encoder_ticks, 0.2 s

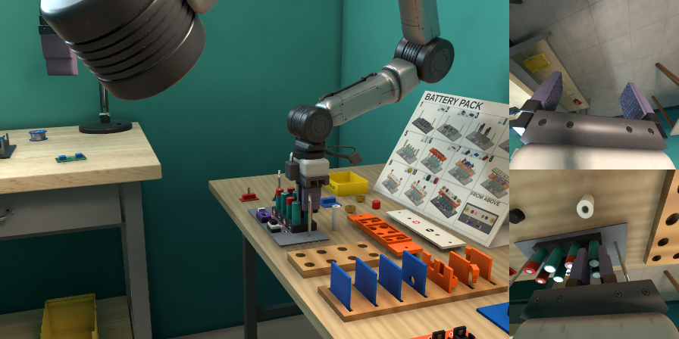R joints -19 33 -36 108 14 -73 11, 191 -228 71, 0 0 -100, -51 86 0, 17. L joints 38 35 -43 117 56 -115 57, 442 193 394, 0 0 -100, 0 100 0, 94. Torso joints 583. Base. Camera 56 836 439, 22 -94 -26, -97 -23 -1
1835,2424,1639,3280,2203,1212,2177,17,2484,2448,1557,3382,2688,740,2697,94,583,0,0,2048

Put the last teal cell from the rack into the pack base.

1835,2424,1639,3280,2203,1212,2177,32,2484,2448,1557,3382,2688,740,2697,94,583,0,0,2048
